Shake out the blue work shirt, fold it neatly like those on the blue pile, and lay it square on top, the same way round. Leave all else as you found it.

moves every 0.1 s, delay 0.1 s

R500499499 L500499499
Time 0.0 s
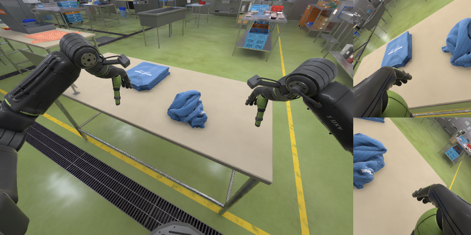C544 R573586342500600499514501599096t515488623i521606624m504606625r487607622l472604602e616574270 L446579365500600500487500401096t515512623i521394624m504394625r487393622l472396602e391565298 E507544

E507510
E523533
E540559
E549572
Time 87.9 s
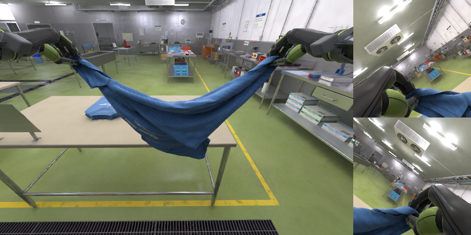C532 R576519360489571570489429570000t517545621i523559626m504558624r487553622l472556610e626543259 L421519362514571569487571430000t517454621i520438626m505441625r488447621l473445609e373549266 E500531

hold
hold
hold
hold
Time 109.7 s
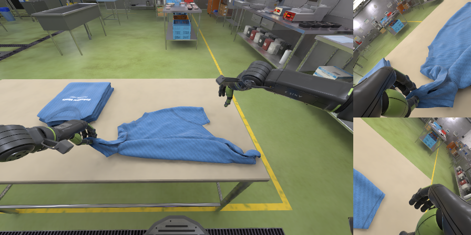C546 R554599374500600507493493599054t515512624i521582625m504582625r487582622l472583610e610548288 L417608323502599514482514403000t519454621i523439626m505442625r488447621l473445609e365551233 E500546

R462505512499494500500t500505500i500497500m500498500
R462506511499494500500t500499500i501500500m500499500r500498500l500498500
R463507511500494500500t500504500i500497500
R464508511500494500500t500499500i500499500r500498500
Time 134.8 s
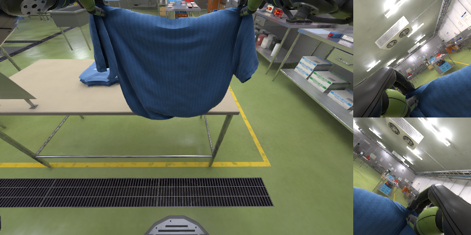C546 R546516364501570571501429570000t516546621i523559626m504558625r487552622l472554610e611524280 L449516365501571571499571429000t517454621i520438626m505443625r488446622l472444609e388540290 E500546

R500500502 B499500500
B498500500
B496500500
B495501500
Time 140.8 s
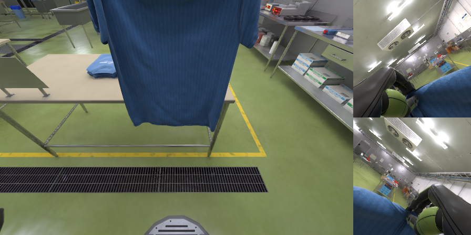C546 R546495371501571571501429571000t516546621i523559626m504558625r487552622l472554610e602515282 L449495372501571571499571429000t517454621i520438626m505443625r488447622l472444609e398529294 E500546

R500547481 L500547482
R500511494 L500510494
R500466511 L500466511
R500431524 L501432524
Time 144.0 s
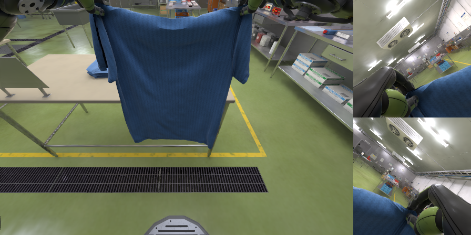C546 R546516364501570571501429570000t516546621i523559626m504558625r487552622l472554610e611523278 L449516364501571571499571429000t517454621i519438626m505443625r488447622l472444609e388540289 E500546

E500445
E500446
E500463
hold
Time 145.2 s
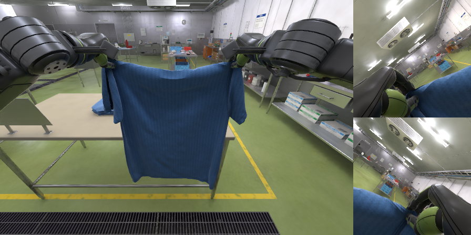C532 R546521361501571571501429570000t516546621i523559626m504558625r487552622l472554610e611529276 L449521362501571571499571429000t517454621i519438626m505443625r488447622l472444609e388546287 E500531

hold
hold
hold
hold
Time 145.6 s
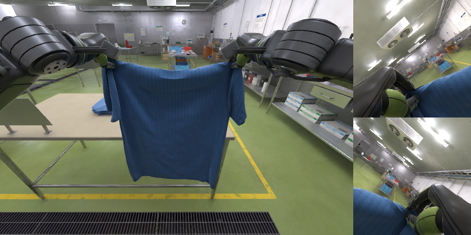C532 R546521361501571571501429570000t516546621i523559626m504558625r487552622l472554610e611529276 L449521362501571571499571429000t517454621i519438626m505443625r488447622l472444609e388546287 E500531

hold
hold
hold
hold
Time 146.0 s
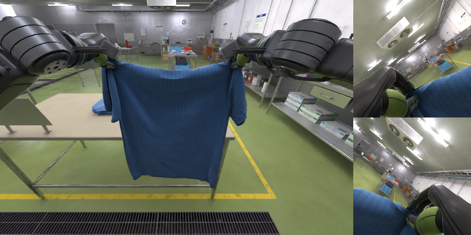C532 R546521361501570571501429570000t516546621i523559626m504558625r487552622l472554610e611529276 L449521362501571571499571429000t517454621i519438626m505443625r488447622l472444609e388546287 E500531

hold
hold
hold
hold
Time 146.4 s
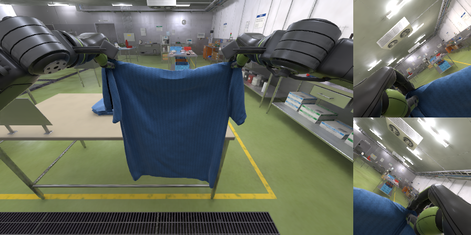C532 R546521361501571571501429570000t516546621i523559626m504558625r487552622l472554610e611529276 L449521362501571571499571429000t517454621i519438626m505443625r488447622l472444609e388546287 E500531

hold
hold
hold
hold
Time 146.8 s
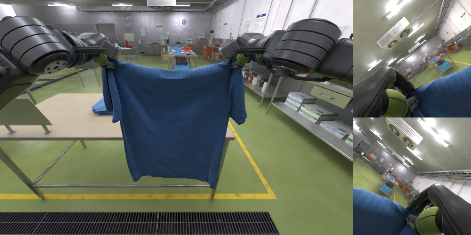C532 R546521361501570571501429570000t516546621i523559626m504558625r487552622l472554610e611529276 L449521362501571571499571429000t517454621i519438626m505443625r488447622l472444609e388546287 E500531

hold
hold
hold
hold
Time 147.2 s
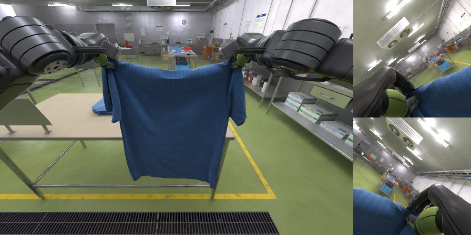C532 R546521361501570571501429570000t516546621i523559626m504558625r487552622l472554610e611529276 L449521362501571571499571429000t517454621i519438626m505443625r488447622l472444609e388546287 E500531

hold
hold
hold
hold
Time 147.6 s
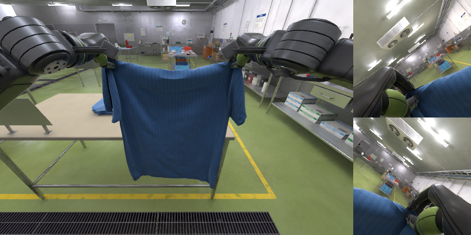C532 R546521361501570571501429570000t516546621i523559626m504558625r487552622l472554610e611529276 L449521362501571571499571429000t517454621i519438626m505443625r488447622l472444609e388546287 E500531

hold
hold
hold
R501509500499500500500 L500509500
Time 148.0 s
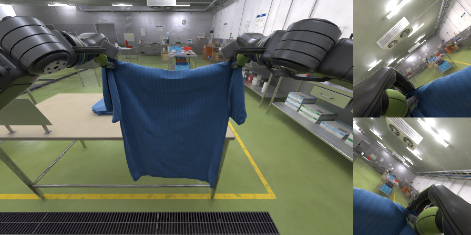C532 R546521361501570571501429570000t516546621i523559626m504558625r487552622l472554610e611529276 L449521362501571571499571429000t517454621i519438626m505443625r488447622l472444609e388546287 E500531

R501520502498500500500 L501520502499500500500
R502532504498500500500 L501532505497500500500
R503540505498500500500 L501540507497500500500
R503545506497500500500 L502544507497500500500
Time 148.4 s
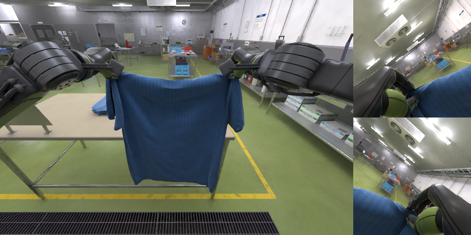C532 R547532363501572569501431572000t516546621i523559626m504558625r487552622l472554610e612532277 L449532364501573569499569427000t517454621i519438626m505443625r488447622l472444609e387550287 E500531

R502545506497500500500 L502545506497500500500e494519496
R502544505497500500500 L501544505497500500500e495516496
R502544505496501500500e502510502 L501544506497500500500e497518497
R502544505496501500500e501516504 L502544506497500500500e499519498
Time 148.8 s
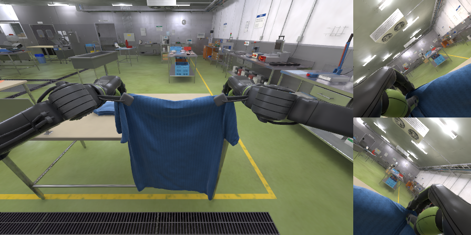C532 R548553366501576565501435576000t516546621i523559626m504558625r487552622l472554610e615541278 L450553367501576565499565424000t517454621i519438626m505443625r488447622l472444609e385558285 E500531

R502542505497500500500e501521505 L502543506497500500500e499518498
R503536504498500500500e500517504 L502535505
R502524503499500500500 L501524503498500500500
R501512500499500500500 L500512500
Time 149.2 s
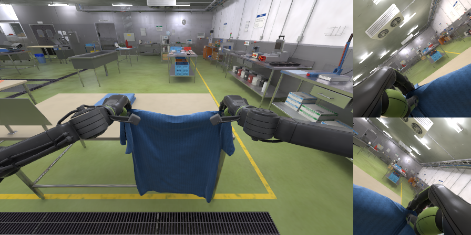C532 R549571368501578562502438578000t516546621i523559626m504558625r487552622l472554610e615548279 L451571370501578562499562422000t517454621i519438626m505443625r488447622l472444609e384566284 E500531

hold
hold
R500498499 L500498499
hold
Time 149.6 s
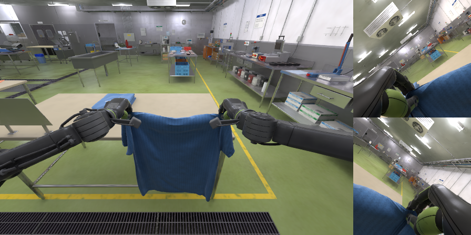C532 R549573368501579562502438579000t516546621i523559626m504558625r487552622l472554610e615549280 L450573370501579561499561421000t517454621i519438626m505443625r488447622l472444609e384567284 E500531

hold
R500498500
L501498499
hold
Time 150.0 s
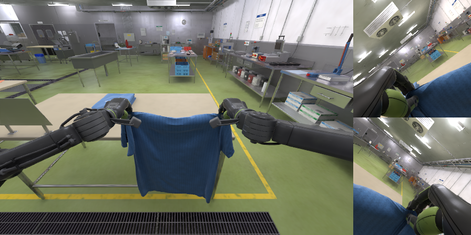C532 R549573369501579561502439579000t516546621i523559626m504558625r487552622l472554610e615549280 L451573370501579561499561421000t517454621i519438626m505443625r488447622l472444609e385567284 E500531

hold
hold
L499499499
hold
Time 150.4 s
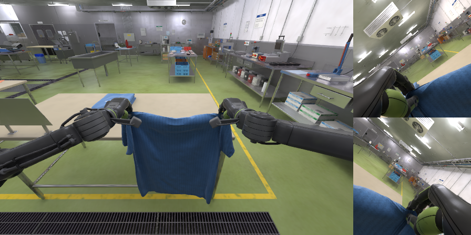C532 R549573369501579562502438579000t516546621i523559626m504558625r487552622l472554610e615549280 L451572370501579561499561421000t517454621i519438626m505443625r488447622l472444609e385567284 E500531

R500500499 L500500499
hold
hold
L500499499
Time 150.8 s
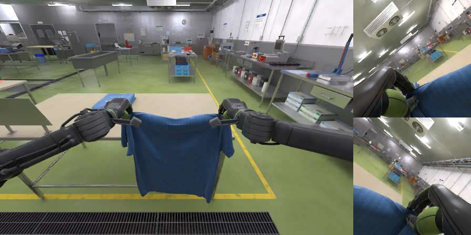C532 R549573369501579561502439579000t516546621i523559626m504558625r487552622l472554610e615549280 L451573370501579561499561421000t517454621i519438626m505443625r488447622l472444609e385567284 E500531

hold
hold
hold
B502500500
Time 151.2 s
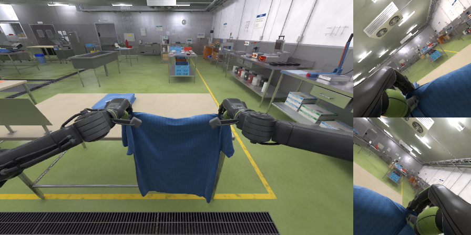C532 R549573369501579561502439579000t516546621i523559626m504558625r487552622l472554610e615549280 L451573370501579561499561421000t517454621i519438626m505443625r488447622l472444609e385567284 E500531

B508500500
B514500500
B520500500
B526500500
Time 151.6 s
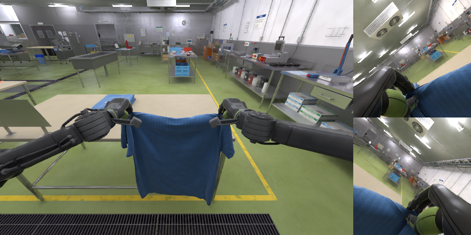C532 R549573369501579562502438579000t516546621i523559626m504558625r487552622l472554610e615549280 L451573371501579562499562421000t517454621i519438626m505443625r488447622l472444609e385567284 E500531

B532500500
B537500500
B542500500
R500499499 B547501500
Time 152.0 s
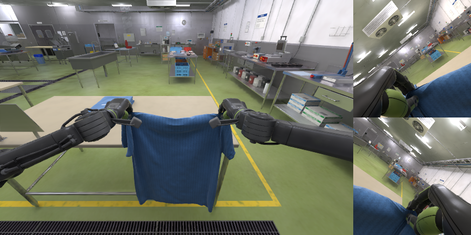C532 R549573369501579562502438579000t516546621i523559626m504558625r487552622l472554610e615549278 L451573371501579561499561421000t517454621i519438626m505443625r488447622l472444609e385567283 E500531

B550501500
B553500500
B556500500
B559500500
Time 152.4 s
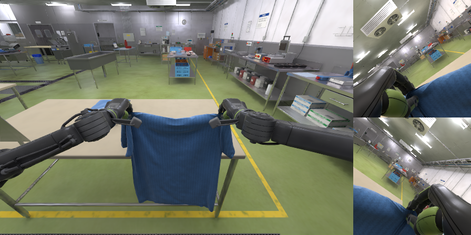C532 R549573369501579562502438579000t516546621i523559626m504558625r487552622l472554610e615549277 L451573371501579561499561421000t517454621i519438626m505443625r488447622l472444609e385567281 E500531

B559500500
B560500500
B560501500
B560501500
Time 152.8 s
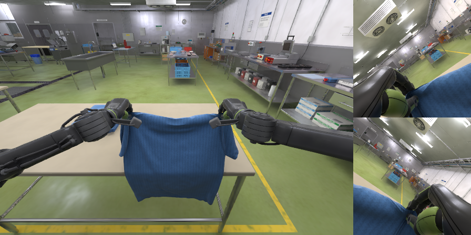C532 R549573369501579561502439579000t516546621i523559626m504558625r487552622l472554610e615549277 L451573370501579561499561421000t517454621i519438626m505443625r488447622l472444609e385567281 E500531

B558500500
B556500500
B554500500
B550500500
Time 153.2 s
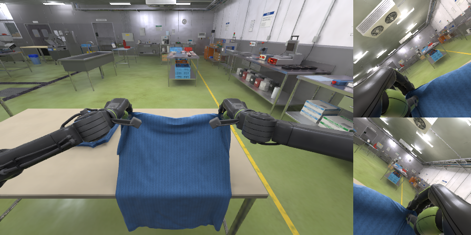C532 R549573368501579561502439579000t516546621i523559626m504558625r487552622l472554610e615549277 L451573370501579561499561421000t517454621i519438626m505443625r488447622l472444609e385567281 E500531

B547500500
B543500500
B537500500
B532500500
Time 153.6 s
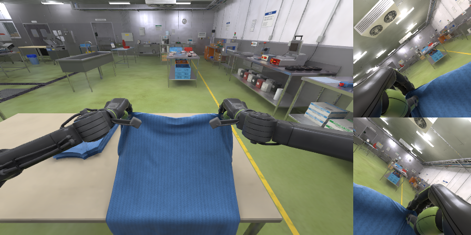C532 R549573368501579561502439579000t516546621i523559626m504558625r487552622l472554610e615549277 L451573370501579561499561421000t517454621i519438626m505443625r488447622l472444609e385567281 E500531

B527500500
B521501500
B515501500
B509500500
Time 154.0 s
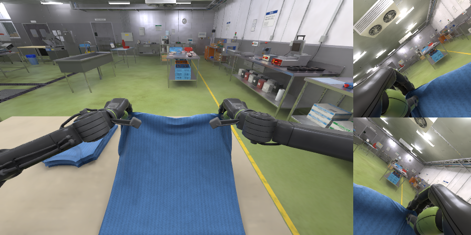C532 R549573368501579561502439579000t516546621i523559626m504558625r487552622l472554610e615549278 L451573370501579561499561421000t517454621i519438626m505443625r488447622l472444609e384567282 E500531

hold
hold
hold
hold
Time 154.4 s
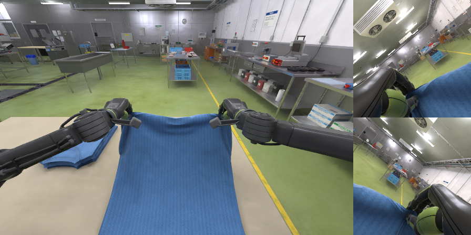C532 R549573368501579562502438579000t516546621i523559626m504558625r487552622l472554610e615549280 L451573370501579562499562421000t517454621i519438626m505443625r488447622l472444609e384567284 E500531

hold
E500504
E500517
L500498498 E500532
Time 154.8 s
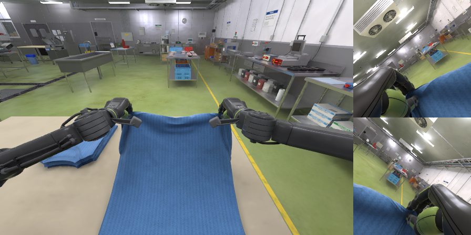C532 R549573369501579561502439579000t516546621i523559626m504558625r487552622l472554610e615549280 L451573371501579561499561421000t517454621i519438626m505443625r488447622l472444609e385567284 E500532

E500537
hold
hold
hold
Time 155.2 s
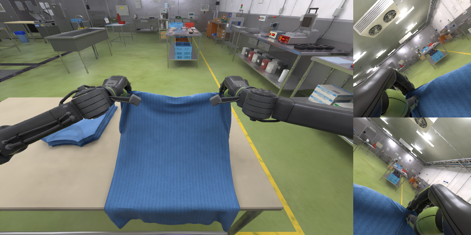C540 R549570370501579562502438579000t516546621i523559626m504558625r487552622l472554610e615546281 L451570371501579561499561421000t517454621i519438626m505443625r488447622l472444609e385564285 E500540

hold
hold
hold
hold
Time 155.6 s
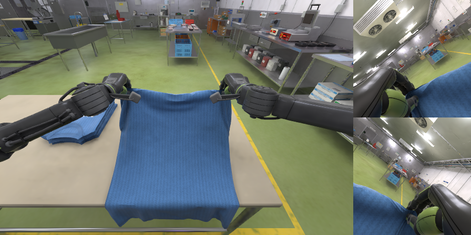C540 R549570370501579561502439579000t516546621i523559626m504558625r487552622l472554610e615546281 L451569372501579561499561421000t517454621i519438626m505443625r488447622l472444609e385564285 E500540

hold
hold
hold
hold
